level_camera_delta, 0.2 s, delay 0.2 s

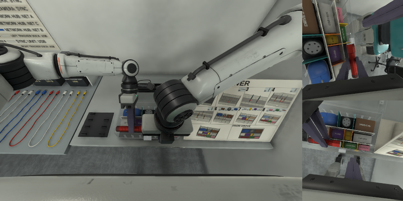R 40 403 124, 0 100 5, 100 0 -1, 0. L -86 438 185, -1 82 -57, -1 -57 -82, 25. Base. Head 0 52. Camera 516, 0 79 62, 100 0 0

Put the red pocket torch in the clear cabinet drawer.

R500500500500500500505 L500500500500500500515 B500500500 E501500
